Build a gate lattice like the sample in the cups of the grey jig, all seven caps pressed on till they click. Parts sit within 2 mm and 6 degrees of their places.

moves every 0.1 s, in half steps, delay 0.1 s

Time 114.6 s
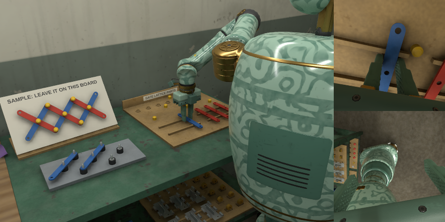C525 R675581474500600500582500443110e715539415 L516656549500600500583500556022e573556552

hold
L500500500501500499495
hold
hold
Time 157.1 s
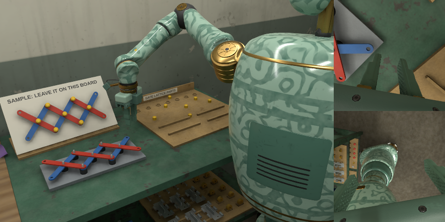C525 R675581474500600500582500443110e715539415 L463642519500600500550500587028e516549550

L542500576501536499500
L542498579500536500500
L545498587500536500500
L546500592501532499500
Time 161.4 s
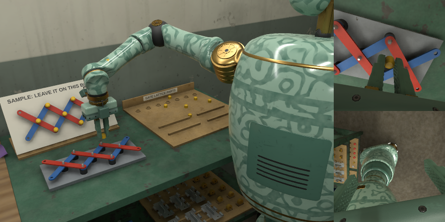C525 R675581474500600500582500443110e715539415 L439641488501600500584499555015e491562536

L462512440
L477520464
L488524484
L497520497
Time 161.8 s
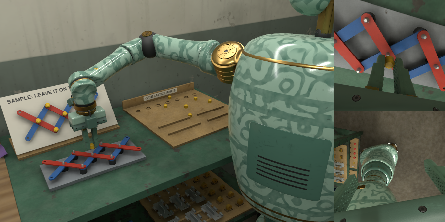C525 R675581474500600500582500443110e715539415 L432644478501600500584499555015e482569527

L500514500
hold
hold
hold
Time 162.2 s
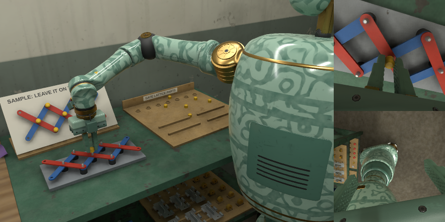C525 R675581474500600500582500443110e715539415 L432647478500600500584499555015e481570526

L500502500
L500506500
L501508499
L501506499
L500506500
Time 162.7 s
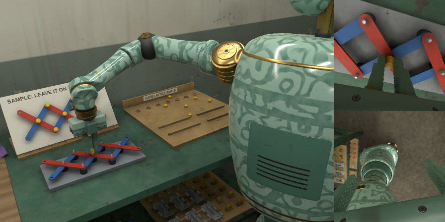C525 R675581474500600500582500443110e715539415 L432648478501600500584499555015e481571526

L500506500
L500506500
L500506500
L500506500
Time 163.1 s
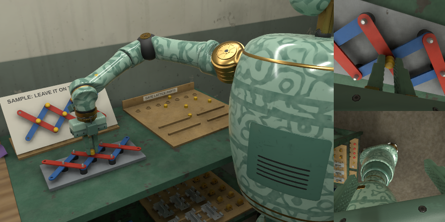C525 R675581474500600500582500443110e715539415 L432649478500600500584499555015e481571526

L500506500
L500508500
L500510500
L500508500
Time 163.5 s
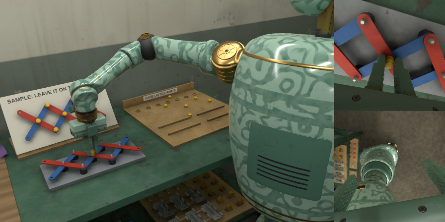C525 R676581474500600500582500443110e715539415 L432650477500600500584500555015e481571525

hold
hold
L500510500
L500512500
L500514500
L500516500
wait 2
L500518500
L500522500
L500524500
L500526500
hold
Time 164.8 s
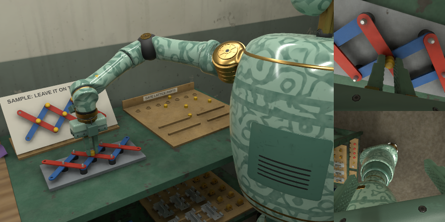C525 R676581474500600500582500443110e715539415 L432650477500600500584500554016e481571525

hold
L501526501
hold
hold
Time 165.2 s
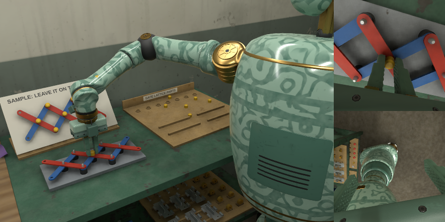C525 R676581474500600500582500443110e715539415 L432651477500600500584500554016e481571525

L500518500
L500512500
L500506500
L500502500
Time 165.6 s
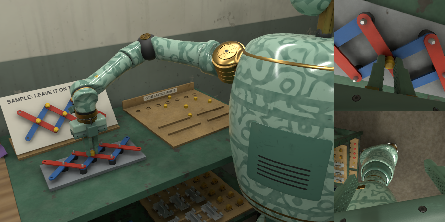C525 R676581474500600500582500443110e715539415 L432651477500600500584500554015e481571525

L500500500
L500498500
L500496500
L500494500
hold
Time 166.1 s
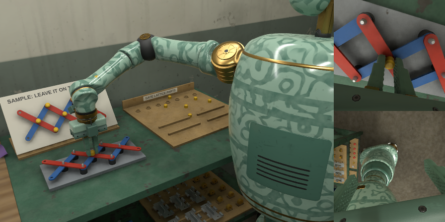C525 R675581474500600500582500443110e715539415 L432650477501600500584499555015e481571525

hold
hold
L500500500
L500502500
hold
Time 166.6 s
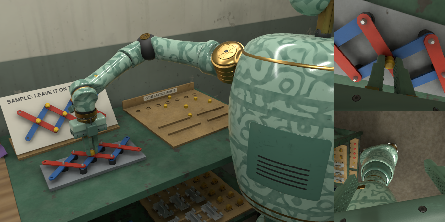C525 R675581474500600500582500443110e715539415 L432650477501600500584499555015e481571525

hold
hold
L500498500500500500514
L500498500500500500511
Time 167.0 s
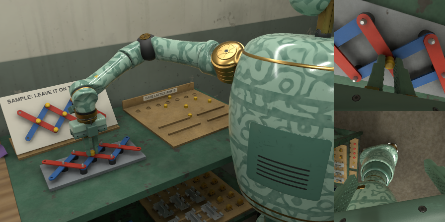C525 R675581474500600500582500443110e715539415 L432651477501600500584499555015e481571525

hold
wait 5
L501502499
hold
hold
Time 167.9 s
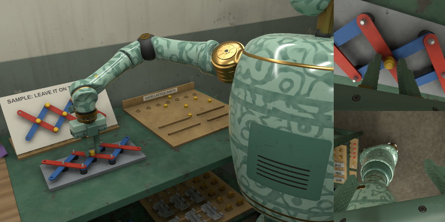C525 R675581474500600500582500443110e715539415 L432650478501600500584499555026e481571525

hold
L500488500
L501476501
L508462509
L519454517
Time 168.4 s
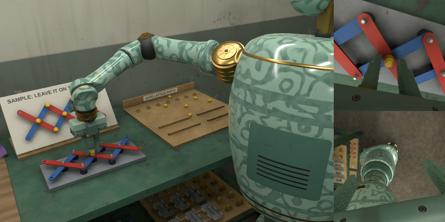C525 R675581474500600500582500443110e715539415 L432648478500600500584499555026e481571526

L542460538500502500500
L562476557
L575490567500506500500e562446554
L580496570501510499500
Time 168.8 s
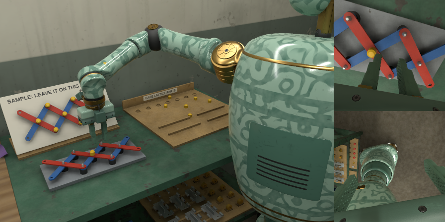C525 R675581474500600500582500443110e715539415 L440641485500600500584500554026e488563534

L578500570500514497500
L576500568499516499500
L576500571499520499500
L578500570501522499500
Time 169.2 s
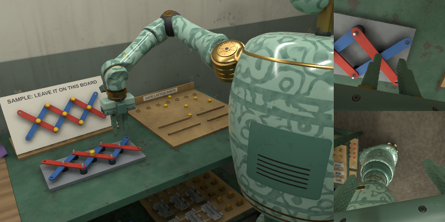C525 R675581474500600500582500443110e715539415 L456640500500600500589500546026e504554544

L578500572501522499500
L578500572501524499500
L576500571499524499500
L576500571499524499500e590474511
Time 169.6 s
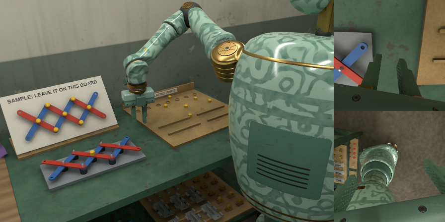C525 R675581474500600500582500443110e715539415 L472641515500600500595500531026e522548551

L576500571501524499500
L579500571501524499500
L576500571500522500500
L576498571500522500500
